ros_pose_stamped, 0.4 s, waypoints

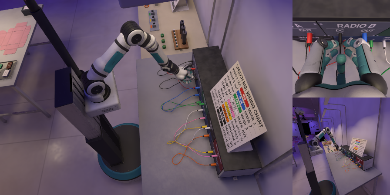R 691 87 995, 66 -12 -74, -70 -47 -54, 27, tips 0 -24 147, 23 -8 147, 11 15 147, 12 -17 93, -17 -5 146. Base. Camera 301 -763 2225, 3 54 -84, 96 -24 -13
pose: {position: {x: 0.6906, y: 0.0872, z: 0.9946}, orientation: {x: -0.790, y: 0.497, z: -0.333, w: 0.133}}
gripper: {position: 0.0266}
thumb: {thumb_x: 0.0000, thumb_y: -0.0245, thumb_z: 0.1469}
index: {index_x: 0.0229, index_y: -0.0079, index_z: 0.1466}
middle: {middle_x: 0.0107, middle_y: 0.0149, middle_z: 0.1468}
ring: {ring_x: 0.0124, ring_y: -0.0172, ring_z: 0.0930}
little: {little_x: -0.0175, little_y: -0.0054, little_z: 0.1462}
base: {forward: 0.0000, left: 0.0000, turn_left: 0.000}

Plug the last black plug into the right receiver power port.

pose: {position: {x: 0.6127, y: 0.0597, z: 1.0425}, orientation: {x: -0.790, y: 0.497, z: -0.333, w: 0.132}}
gripper: {position: 0.0268}
thumb: {thumb_x: 0.0000, thumb_y: -0.0247, thumb_z: 0.1468}
index: {index_x: 0.0227, index_y: -0.0078, index_z: 0.1466}
middle: {middle_x: 0.0107, middle_y: 0.0146, middle_z: 0.1461}
ring: {ring_x: 0.0119, ring_y: -0.0167, ring_z: 0.0930}
little: {little_x: -0.0177, little_y: -0.0055, little_z: 0.1458}
base: {forward: 0.0001, left: 0.0000, turn_left: 0.000}
